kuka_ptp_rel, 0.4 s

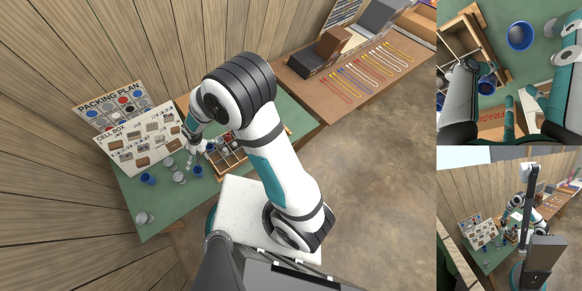R joints -57 40 116 0 24 -3, 310 387 147, 0 0 -100, 50 87 0, 70, tips 0 -43 147, 112 -37 129, 25 35 147, -25 35 147, -112 -37 129. Torso joints 861. Base. Camera 1 204 965, 42 10 -90, 24 -97 0

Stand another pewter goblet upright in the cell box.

PTP_REL {A1 -8.50, A2 4.91, A3 -10.68, A4 -0.57, A5 5.77, A6 1.67}
